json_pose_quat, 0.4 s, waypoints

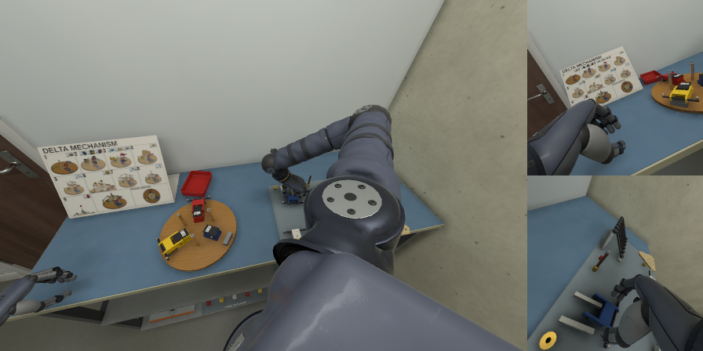R 262 -540 51, 0 0 -100, -81 -59 0, 54, tips 15 12 124, 24 81 126, 6 81 126, -10 40 66, -21 39 60. L 613 143 101, -1 -47 -88, -68 65 -34, 20, tips 15 -30 124, 21 -64 126, 4 -64 125, -12 -65 122, -27 -67 110. Base. Head -55 46. Camera 96 -67 663, 40 -57 -72, -82 -57 0
{"right": {"position": [0.262, -0.540, 0.051], "rotation": [0.000, -0.892, 0.452, -0.001], "gripper": 0.054, "thumb": [0.015, 0.012, 0.124], "index": [0.024, 0.081, 0.126], "middle": [0.006, 0.081, 0.126], "ring": [-0.010, 0.040, 0.066], "little": [-0.021, 0.039, 0.060]}, "left": {"position": [0.613, 0.143, 0.101], "rotation": [0.090, 0.352, -0.904, 0.224], "gripper": 0.020, "thumb": [0.015, -0.030, 0.124], "index": [0.021, -0.064, 0.126], "middle": [0.004, -0.064, 0.125], "ring": [-0.012, -0.065, 0.122], "little": [-0.027, -0.067, 0.110]}, "base": [0.000, 0.000, 0.000], "head": [-0.968, 0.798]}

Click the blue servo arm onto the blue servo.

{"right": {"position": [0.263, -0.540, 0.023], "rotation": [0.000, -0.890, 0.456, -0.001], "thumb": [0.015, 0.011, 0.124], "index": [0.024, 0.082, 0.126]}, "left": {"gripper": 0.019, "little": [-0.027, -0.068, 0.110]}}
